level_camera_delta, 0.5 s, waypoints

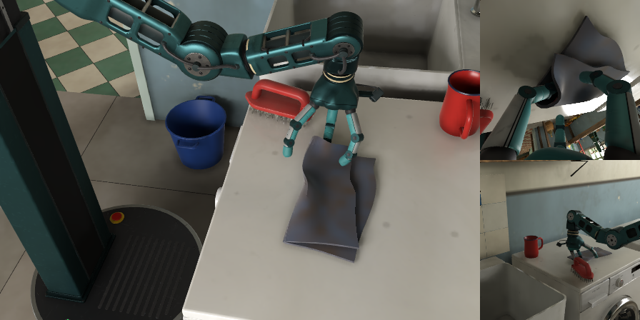R 113 781 802, -18 88 -44, -19 -47 -86, 71, tips 0 -8 152, 39 22 152, -68 39 152. Camera 807, -5 70 71, 100 7 0

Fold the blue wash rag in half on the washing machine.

R502500497501498500501t500500500i500500500m501500500
